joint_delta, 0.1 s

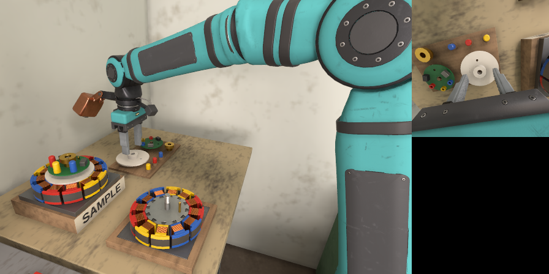R joints 5 10 97 0 72 -22, 750 -63 65, 0 0 -100, -29 96 0, 56. Base. Camera 215 364 408, 49 -77 -42, -83 -56 6

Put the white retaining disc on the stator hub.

R501502500500499499500 B500500500
